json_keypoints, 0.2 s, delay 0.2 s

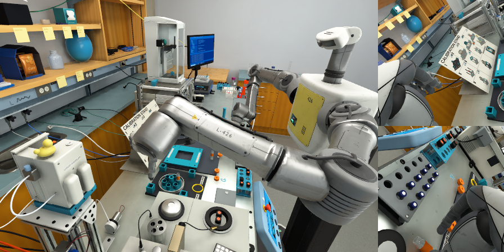R 374 -253 51, 27 -5 -96, 17 98 0, 15, tips 15 29 134, 17 73 136, 7 47 80, -11 44 72. L 726 334 351, 13 -23 -96, -50 83 -26, 104, tips 9 10 133, 25 -112 135, 6 -113 135, -11 -113 131. Base. Camera 577 830 731, 4 -89 -46, -100 -6 3
{"right": {"points": [342.1, -246.6, 166.5, 371.3, -269.6, 51.1, 377.3, -235.5, 51.0], "thumb": [15.0, 29.0, 134.3], "index": [16.6, 72.8, 135.8], "middle": [7.1, 46.9, 80.3], "ring": [-10.8, 43.7, 71.5]}, "left": {"points": [710.0, 361.6, 467.0, 695.0, 385.5, 335.0, 756.4, 283.1, 367.5], "thumb": [8.8, 10.0, 133.1], "index": [24.9, -112.4, 134.9], "middle": [6.5, -112.7, 135.3], "ring": [-11.4, -113.2, 131.3]}, "base": [0.0, 0.0, 0.000]}

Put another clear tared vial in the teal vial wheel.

{"right": {"points": [342.7, -247.7, 140.6, 373.0, -271.1, 25.4, 378.6, -235.4, 25.4], "thumb": [15.0, 27.8, 134.3], "index": [16.6, 73.8, 135.7], "middle": [7.0, 47.0, 80.5], "ring": [-10.8, 43.7, 71.2]}, "left": {"points": [709.6, 361.7, 467.3, 694.7, 385.6, 335.2, 756.0, 283.2, 367.7], "thumb": [8.8, 9.9, 133.1], "index": [24.9, -112.5, 134.8], "middle": [6.4, -112.6, 135.3]}, "base": [0.0, -0.2, 0.000]}
